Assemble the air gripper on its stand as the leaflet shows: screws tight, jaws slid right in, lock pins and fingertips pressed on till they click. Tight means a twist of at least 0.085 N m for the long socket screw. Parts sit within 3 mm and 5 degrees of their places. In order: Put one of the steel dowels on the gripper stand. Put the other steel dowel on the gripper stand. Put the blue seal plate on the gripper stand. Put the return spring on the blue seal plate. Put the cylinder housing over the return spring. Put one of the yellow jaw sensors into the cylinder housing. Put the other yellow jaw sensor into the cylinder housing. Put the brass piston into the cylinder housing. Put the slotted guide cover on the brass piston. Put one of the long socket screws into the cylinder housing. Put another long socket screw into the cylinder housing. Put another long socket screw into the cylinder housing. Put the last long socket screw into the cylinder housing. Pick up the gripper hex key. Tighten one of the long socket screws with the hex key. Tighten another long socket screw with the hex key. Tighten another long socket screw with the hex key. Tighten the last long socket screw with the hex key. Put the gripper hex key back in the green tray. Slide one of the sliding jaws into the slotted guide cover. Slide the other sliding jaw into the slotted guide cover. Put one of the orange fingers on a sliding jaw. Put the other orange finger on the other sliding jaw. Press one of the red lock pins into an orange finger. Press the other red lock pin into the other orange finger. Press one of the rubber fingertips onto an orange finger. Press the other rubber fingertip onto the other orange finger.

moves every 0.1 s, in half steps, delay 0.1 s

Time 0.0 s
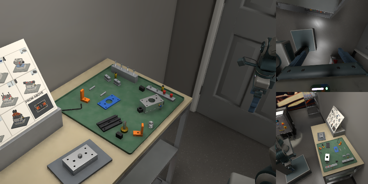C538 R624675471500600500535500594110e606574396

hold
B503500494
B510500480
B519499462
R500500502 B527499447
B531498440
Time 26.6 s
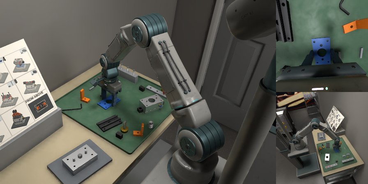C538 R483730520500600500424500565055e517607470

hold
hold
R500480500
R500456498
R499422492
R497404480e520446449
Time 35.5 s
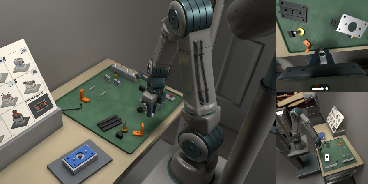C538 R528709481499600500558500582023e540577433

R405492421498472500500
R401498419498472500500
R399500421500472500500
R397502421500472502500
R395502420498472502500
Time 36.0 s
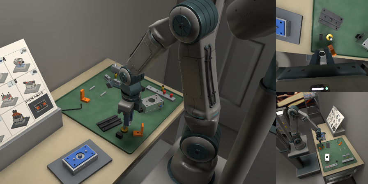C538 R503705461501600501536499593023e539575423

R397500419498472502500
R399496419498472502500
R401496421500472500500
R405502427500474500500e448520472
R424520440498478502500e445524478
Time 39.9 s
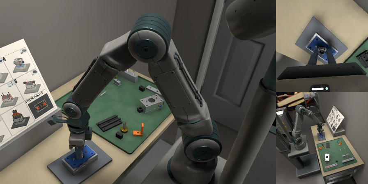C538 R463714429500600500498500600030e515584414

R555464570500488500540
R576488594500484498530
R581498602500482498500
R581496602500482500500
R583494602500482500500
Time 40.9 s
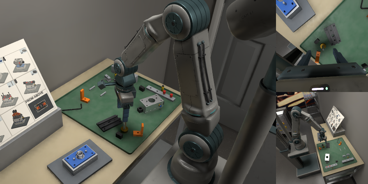C538 R502704476500600500469500595074e537577432

R579498604500482500500
R579500606502482498500e504516552
R577500604502484498500e504518554
R572504593500484500500e508520557
R561518574500486500500
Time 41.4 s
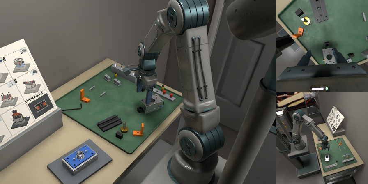C538 R523703504500600500454500589074e540581446

R541530551502490500500
R518532525
R505526508
hold
hold
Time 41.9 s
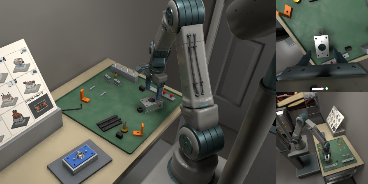C538 R533710516500600500447500585074e541586457

R500500500
hold
R500506500
R498522500
R498536500500498500500
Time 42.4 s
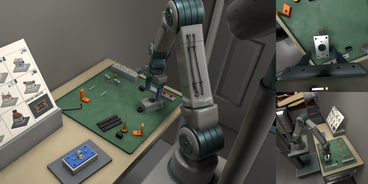C538 R533711516500600500447500585074e540586458

R498542500
R498540498
R500536498
R500532500
R500530500
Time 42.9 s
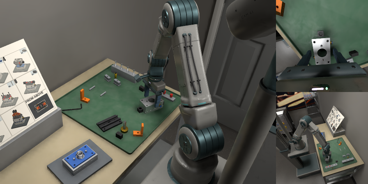C538 R532721516500600500446500584074e539591464

R500522500
R500512500
hold
hold
R500498500500500500460
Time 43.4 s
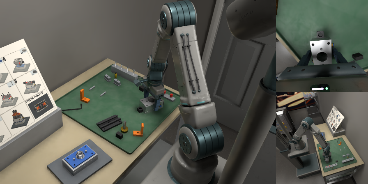C538 R532726516500600500446500584074e538594467

R500498500500500500460
R500500500500500500460
R500500500500500500490
R500500500500500500490
R500500500500500500490
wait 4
R502480500
R502456498
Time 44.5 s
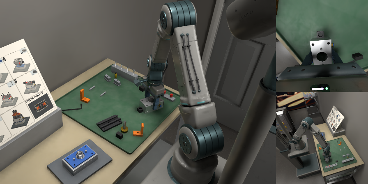C538 R532726516500600500446500584056e538594467

R500422498
R495398492
R472408468500498500500
R450436438500496500500
R432468417500492500500
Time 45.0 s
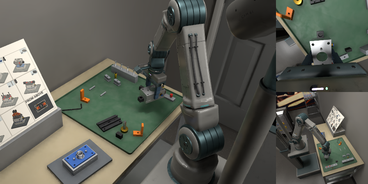C538 R530707513500600500446500584056e541584453

R425488404500492500500
R423496402498492500500
R423494404498492500500
R423492404500492500500
R423490402500492500500
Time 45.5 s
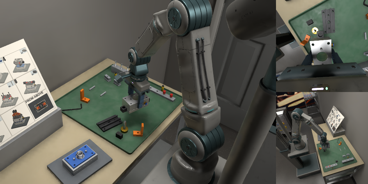C538 R510703488500600500440500580056e539578438

R423492402500492500500e485494457
R423492404500492500500e483496461
R423494402500492500500e482500467
R423494402498492502500e480502471
R423494402498494502500
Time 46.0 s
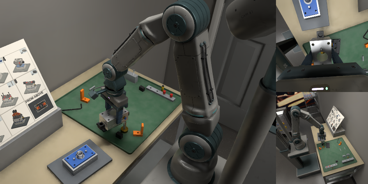C538 R489702462501600501434500575056e535576426

R423496404500494500500
R424496406500492500500
R428496411500492500500
R443510430500494502500
R459524451498496502500
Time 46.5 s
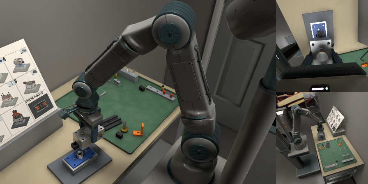C538 R468701436501600501429500571056e527578419

R480528475
R495524492
hold
R502500502
hold
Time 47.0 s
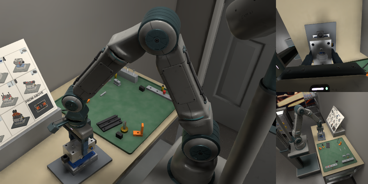C538 R463708428500600500428500570056e519582419

hold
R500498500
R502500502502500500500
R502504502
R502506502
R502508502
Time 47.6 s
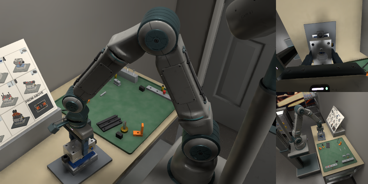C538 R463709429500600501428499570056e519582418

R500508500
R500506498
R500506500
R502508500
R502508500
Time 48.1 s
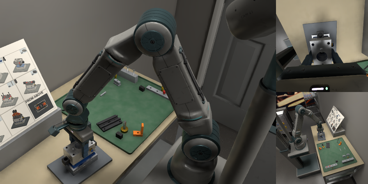C538 R463712429500600501428499570056e517583419

R500506500
R500506500
R500506500
hold
hold
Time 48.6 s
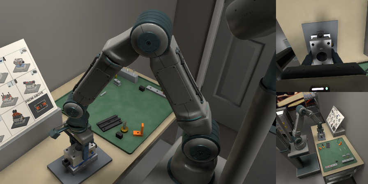C538 R463714429500600500428500570056e515584419

R500500500
hold
R500496500
hold
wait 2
R500500500500500500514
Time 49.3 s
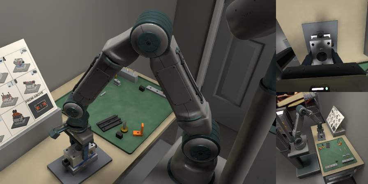C538 R463714429500600501428499570056e515584419

R500500500500500500506
hold
hold
R502494500
R502482502
R500466502
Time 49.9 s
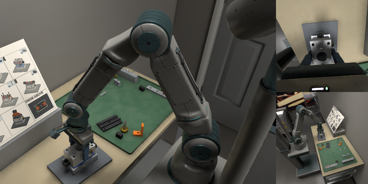C538 R463714429500600501428499570062e515584419

R500452500
R503444512
R507442545
R512454579500502500464
R516476607
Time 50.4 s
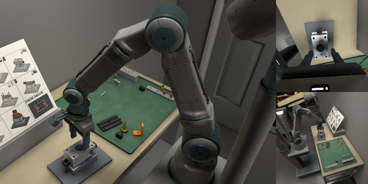C538 R464701433500600501428499569062e524579419

R519496622500502498500
R521504628500502498500
R523502628500504500500
R523498630
R523498630500502500500
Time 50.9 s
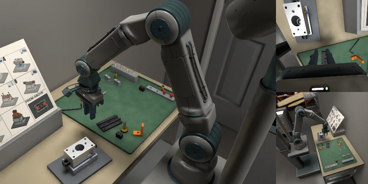C538 R469698465500600500430500571026e525581431

R523502630500502500500
R523502628502504500500
R523502628e486530557
R523502626502502500500
R519500628500504500500
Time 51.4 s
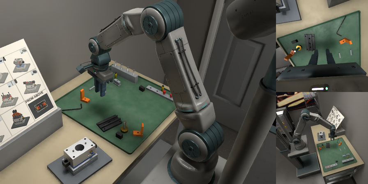C538 R475698501500600500432500573026e522588447

R519498632
R521500632502502500500
R525500630502502500500
R527496630502504500500
R527496628
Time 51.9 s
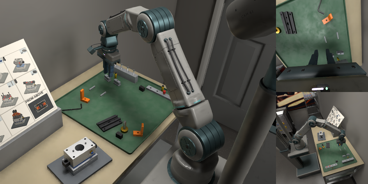C538 R481698536501600500433500575026e521602468

R523498624500502500500
R518508610500502500500
R514532583
R508550553502502502500
R500560526
